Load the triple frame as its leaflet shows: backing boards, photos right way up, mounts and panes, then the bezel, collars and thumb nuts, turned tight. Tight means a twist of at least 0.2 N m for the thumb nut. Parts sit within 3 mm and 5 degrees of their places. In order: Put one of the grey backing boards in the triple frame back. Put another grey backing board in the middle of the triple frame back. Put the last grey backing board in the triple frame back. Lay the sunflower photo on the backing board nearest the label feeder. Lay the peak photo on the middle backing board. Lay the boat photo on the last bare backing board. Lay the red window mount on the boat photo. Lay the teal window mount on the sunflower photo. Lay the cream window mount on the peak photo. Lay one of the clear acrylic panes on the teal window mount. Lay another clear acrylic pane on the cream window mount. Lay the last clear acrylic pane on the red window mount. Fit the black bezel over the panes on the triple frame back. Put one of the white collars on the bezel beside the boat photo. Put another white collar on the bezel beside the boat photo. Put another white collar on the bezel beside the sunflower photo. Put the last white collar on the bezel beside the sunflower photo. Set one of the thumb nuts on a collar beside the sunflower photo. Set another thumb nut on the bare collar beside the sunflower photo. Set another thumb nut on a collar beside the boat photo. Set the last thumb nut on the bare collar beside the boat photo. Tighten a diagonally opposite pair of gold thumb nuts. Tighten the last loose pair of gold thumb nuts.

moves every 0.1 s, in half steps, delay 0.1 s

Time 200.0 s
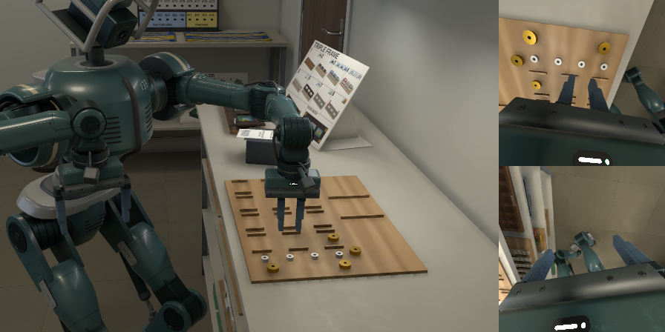C523 R426646515500600500411500455110e359601489 L527663537499600503400500495026e514612611

L502536499
L501514502
hold
hold
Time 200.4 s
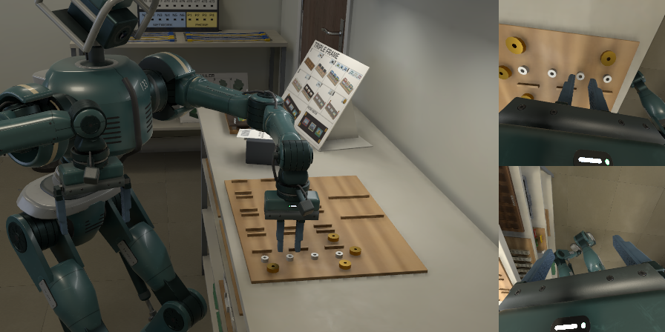C523 R426646515500600500411500455110e359601489 L527672536500600502400500495026e513617610

hold
hold
L503518496500500500503
L506534494
L504532495
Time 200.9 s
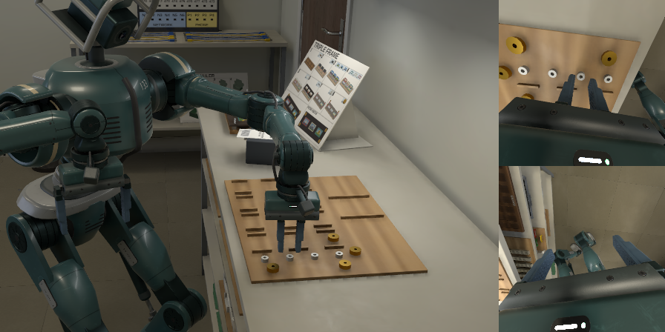C523 R426646515500600500411500455110e359601489 L527673536500600502400500495026e513617610

L502516499500500500495
hold
hold
L500500500500500500484
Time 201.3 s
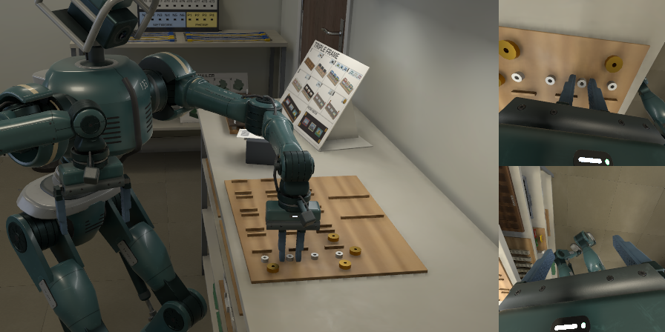C523 R426646515500600500411500455110e359601489 L528677535500600502400500495024e512619609

hold
hold
hold
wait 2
L499470498
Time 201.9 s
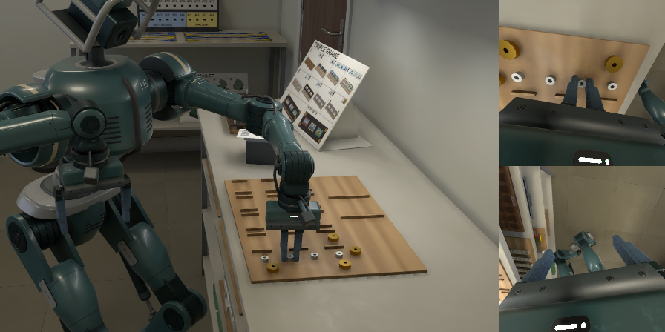C523 R426646515500600500411500455110e359601489 L528677535500600502400500495015e512619609

L500440496
L501420497
L501424502
L501450502
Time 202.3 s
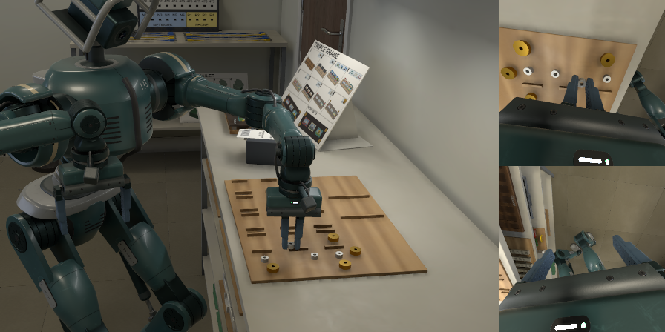C523 R426646515500600500411500455110e359601489 L528667535500600502400500495015e512614608

hold
L500500500
hold
hold
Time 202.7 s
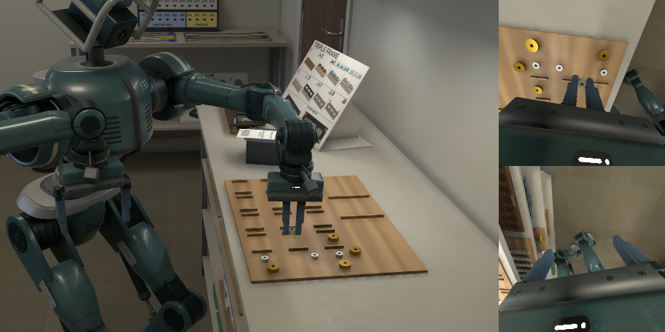C523 R426646515500600500411500455110e359601489 L528661535500600502400500495015e512611608

hold
hold
L501500502
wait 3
B498502503
B492508511
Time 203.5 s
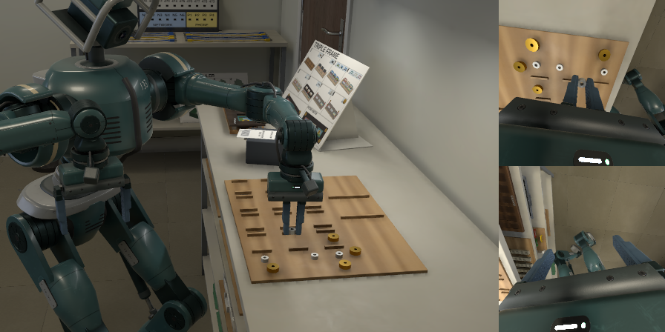C523 R426646515500600500411500455110e359601489 L528661535500600502400500495015e512611608

B484516522
B477524532
B472528538
B470530541
